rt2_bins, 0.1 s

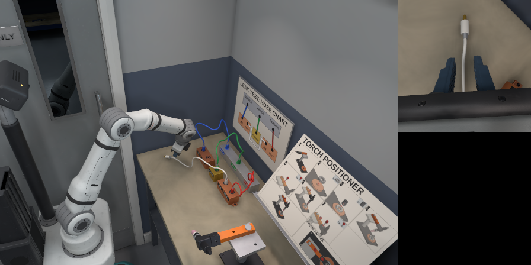R 534 308 924, -13 36 -92, 64 74 20, 26. Camera 260 -825 1975, 25 74 -62, 95 -30 4

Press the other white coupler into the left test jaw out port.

0 124 135 124 125 139 121 196
